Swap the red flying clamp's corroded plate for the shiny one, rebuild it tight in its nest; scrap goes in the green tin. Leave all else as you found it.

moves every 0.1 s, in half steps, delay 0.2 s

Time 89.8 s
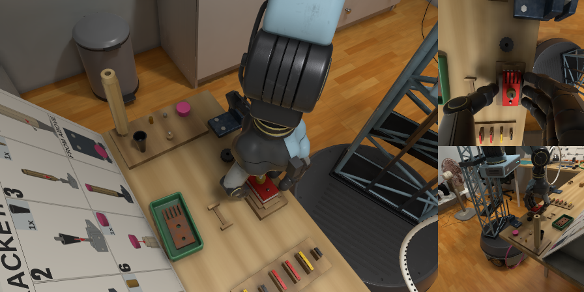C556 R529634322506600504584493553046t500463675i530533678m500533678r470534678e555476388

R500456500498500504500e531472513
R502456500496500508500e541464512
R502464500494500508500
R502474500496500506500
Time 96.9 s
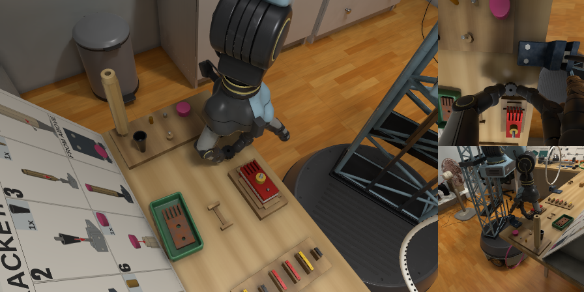C556 R515633339499600500585501553020t500477675i530611668m500520677r470611667e560477400

R500458500i500492504r500492505e525484513
R500472502i500495502r500492505
R500484500i500499500r500493504
Ri500496502
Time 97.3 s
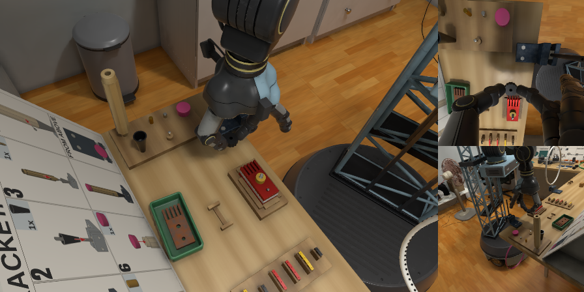C556 R515624339499600500585501553020t500477675i530601674m500520677r470601673e565472402

hold
hold
hold
hold
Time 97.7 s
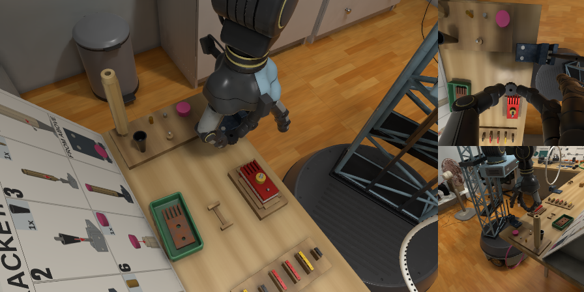C556 R515623339500600500585500553020t500477675i530598675m500520677r470597676e566472403

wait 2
R510496490500496500500
R519492475500490500500
R534490457500480500500
R546492444500472500500
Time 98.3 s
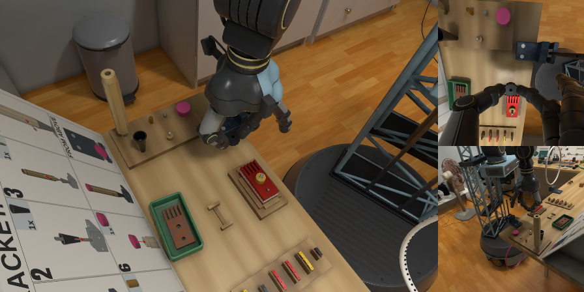C556 R517622337500600500583500556020t500477675i530597676m500520677r470597676e566471401

R548496442500470500500
R542500448500474498500
R529506467500484498500
R517508481
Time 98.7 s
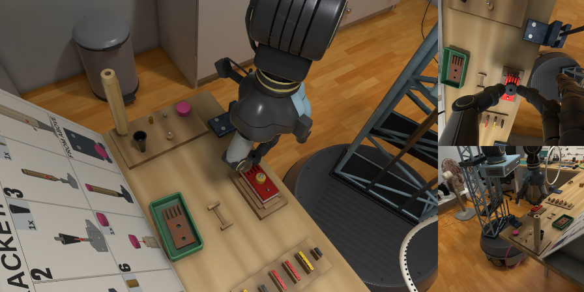C556 R526621325500600500569500572020t500477675i530597676m500520677r470597676e565469395

R510504492500498500500
R504502496
hold
hold
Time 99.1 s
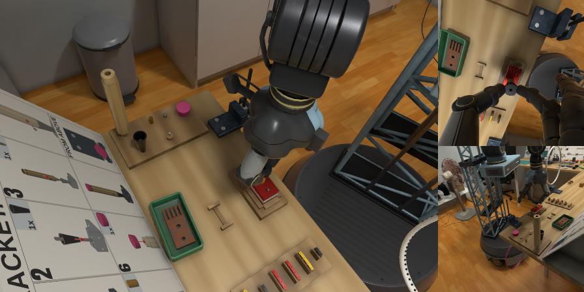C556 R529623322500600500567500574020t500477675i530597676m500520677r470597676e563469393

hold
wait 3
R498500498
R498504498
R500508500
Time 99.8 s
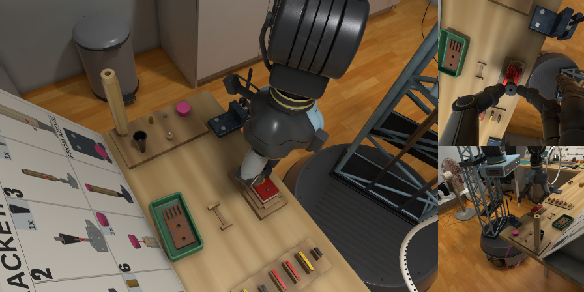C556 R529623322500600500567500574020t500477675i530597676m500520677r470597676e563470393

R500508500
R500508500e492510504
R500508500
R500508500
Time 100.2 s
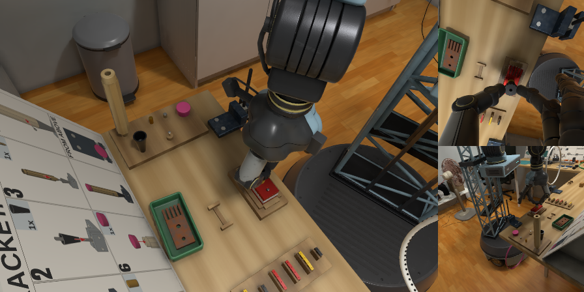C556 R529625322500600500567500574020t500477675i530597676m500520677r470597676e562471393

R500504500500508500500
R500502500500518500500
R500500500500534500500
R500500498500550500500
